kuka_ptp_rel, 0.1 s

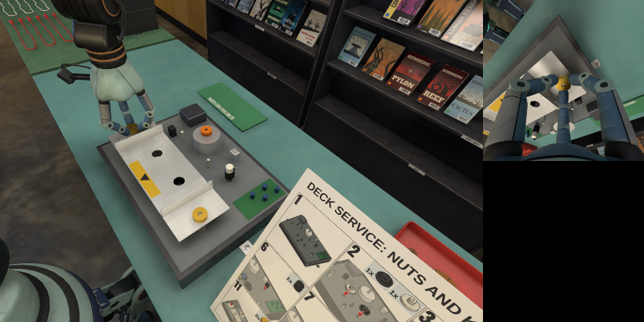R joints -32 -3 126 -8 48 20, 278 176 911, 0 0 -100, 96 29 0, 20, tips 0 -18 145, 16 9 145, -16 9 145. Torso joints 155. Base. Camera 138 -286 1295, 49 45 -75, 72 -69 6

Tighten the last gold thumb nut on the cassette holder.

PTP_REL {A1 -0.01, A2 0.01, A3 -0.01, A4 -0.01, A5 0.01, A6 0.64}
GRIP(5.5)
SET_thumb({thumb_x 0.0, thumb_y -1.5, thumb_z 0.6})
SET_index({index_x 1.8, index_y 1.2, index_z 1.0})
SET_middle({middle_x -1.6, middle_y 0.7, middle_z 0.5})
